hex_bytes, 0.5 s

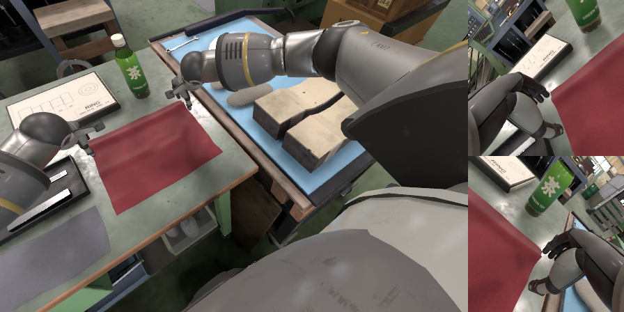R -159 492 526, -2 100 3, -59 -4 81, 48, tips 13 8 105, 17 70 106, 3 69 105, -10 70 102, -23 72 92. L -400 490 350, -3 100 4, 59 5 -81, 48, tips 12 -9 105, 18 -70 105, 3 -69 105, -11 -70 102, -23 -72 92. Camera 1307, 0 84 54, 100 0 0

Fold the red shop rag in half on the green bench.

8015D97EE84680D80465880080080080080080080080080080080080080080080080BA367EF79B80080066E800800800800800800800800800800800800800800800
